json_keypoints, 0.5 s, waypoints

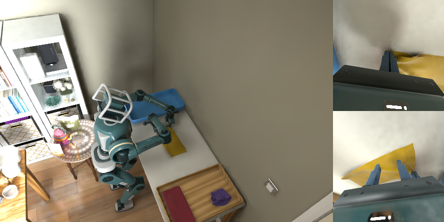R 408 81 833, 23 -4 -97, 15 99 0, 45. L 552 157 780, 0 -1 -100, 2 -100 1, 2. Base. Camera -37 -1085 2451, 27 62 -73, 93 -36 4
{"right": {"points": [380.5, 85.3, 949.8, 402.5, 48.7, 833.0, 412.6, 113.3, 833.0]}, "left": {"points": [552.2, 157.4, 899.5, 552.4, 145.9, 779.6, 551.9, 167.6, 779.4]}, "base": [0.0, 0.0, 0.000]}

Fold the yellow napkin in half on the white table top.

{"right": {"points": [391.7, 40.0, 955.9, 403.6, 1.5, 838.6, 427.3, 59.2, 838.7]}, "left": {"points": [552.2, 157.0, 899.3, 552.4, 146.5, 779.3, 551.9, 166.5, 779.2]}, "base": [0.0, -0.1, 0.000]}
